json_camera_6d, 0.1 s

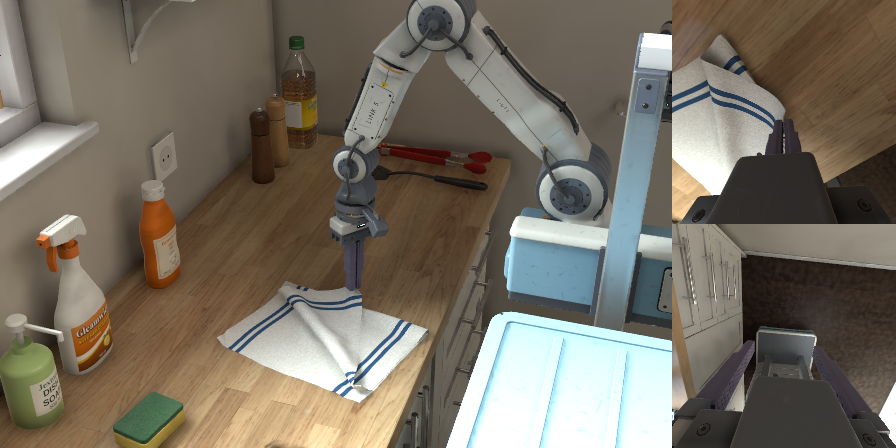R 607 -111 1663, 2 87 50, 94 15 -30, 80. L 32 106 1613, -1 88 48, 82 -27 50, 2. Camera 1850, -2 -87 -50
{"right": {"position": [0.607, -0.111, 1.663], "rotation": [0.339, -0.473, 0.813, 0.941, 0.154, -0.303], "gripper": 0.080}, "left": {"position": [0.032, 0.106, 1.613], "rotation": [-0.572, -0.400, 0.716, 0.821, -0.272, 0.502], "gripper": 0.002}}

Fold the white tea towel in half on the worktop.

{"right": {"position": [0.607, -0.111, 1.663], "rotation": [0.339, -0.473, 0.813, 0.941, 0.154, -0.302], "gripper": 0.080}, "left": {"position": [0.024, 0.089, 1.600], "rotation": [-0.572, -0.400, 0.716, 0.820, -0.272, 0.503], "gripper": 0.000}}
